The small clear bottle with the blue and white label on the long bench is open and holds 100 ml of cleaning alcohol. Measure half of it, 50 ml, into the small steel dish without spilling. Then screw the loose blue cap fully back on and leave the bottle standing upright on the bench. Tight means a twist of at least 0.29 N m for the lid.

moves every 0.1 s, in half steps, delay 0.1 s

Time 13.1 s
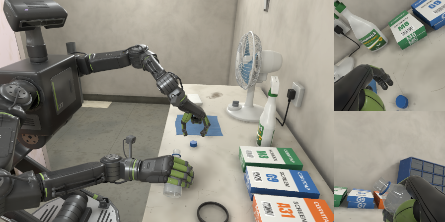C525 R516617396585552512551426456002t516540620i520557622m504557622r488561622l472565609e404597355 L528619462500600500400500493053t515487624i524419625m506419625r490460566l479461560e470560531

hold
hold
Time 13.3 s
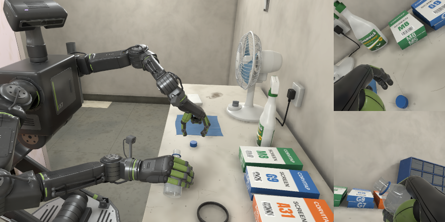C525 R516617396585552512551426456002t516540620i520556622m504557622r488561622l472565609e404597355 L528619462500600500400500493055t515488625i524418625m506419626r490460566l478461560e470560531

hold
L498496504l501500499
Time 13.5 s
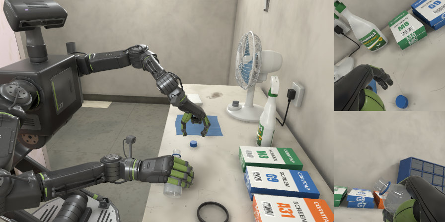C525 R516617396585552512551426456002t516540620i520556622m504557622r488561622l472565609e404597355 L528619462500600500400500493055t515488625i524418625m506419626r490460566l478461560e470560531

L496496505
hold
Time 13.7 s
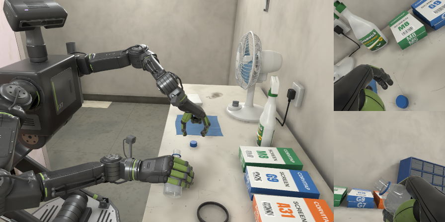C525 R516617396585552512551426456002t516540620i520556622m504557622r488561622l472565609e404597355 L527619462500600500400500493055t515488625i524418625m506419626r490460566l479461560e470560531

hold
hold
